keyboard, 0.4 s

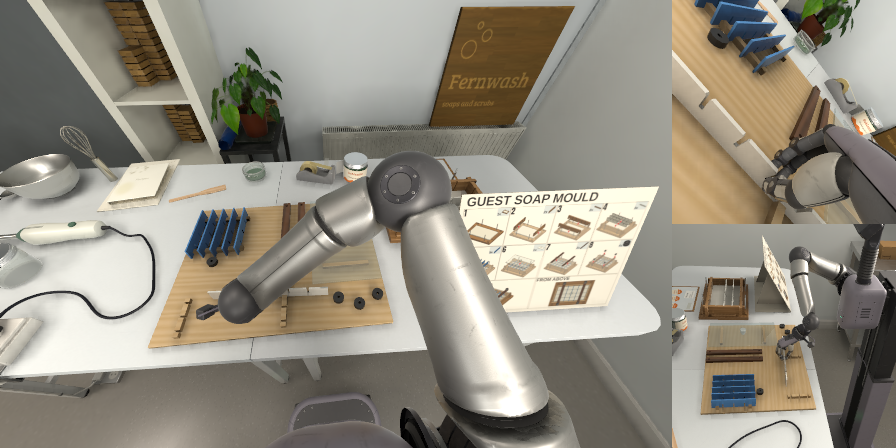R -164 522 240, 0 100 0, -3 0 100, 4, tips 13 31 105, 20 48 105, 5 48 105, -8 34 55. Base. Head -6 49. Camera 564, 0 75 66, 100 0 0

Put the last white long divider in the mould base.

> r6 x4 thumb 0 3 -1 index 0 -3 0 middle 1 -2 0
